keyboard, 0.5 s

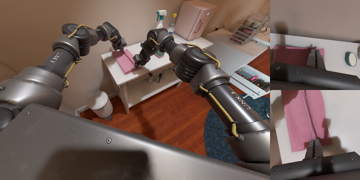R 12 485 551, -36 89 29, 88 22 43, 4. L -118 485 783, 11 76 64, 91 -33 25, 4. Camera 1322, 0 83 55, 100 0 0

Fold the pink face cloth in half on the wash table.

R> d21 f4 w10 z31 L> d20 f5 w11 z27
